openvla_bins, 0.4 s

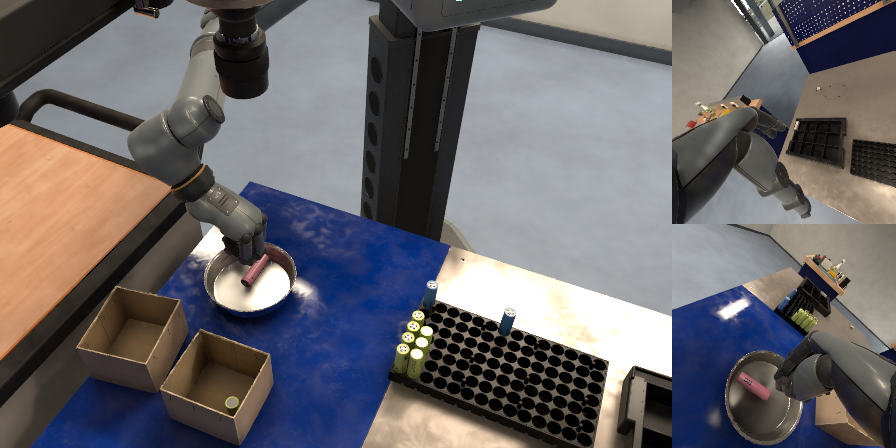R -143 44 1007, 0 70 71, 91 30 -29, 0, tips 17 44 123, 24 53 124, 6 49 123, -13 40 65. L 444 -159 667, -1 70 71, -35 -67 65, 96, tips 17 13 122, 29 -106 123, 6 -107 125, -18 -107 121. Camera 841, 1 -70 -71

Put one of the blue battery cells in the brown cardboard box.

129 124 124 128 128 128 0 128 124 130 128 132 129 128 131 129 128 128 126 128 128 128 128 128 128 255 128 128 128 128 128 128 128 128 128 128 128 128
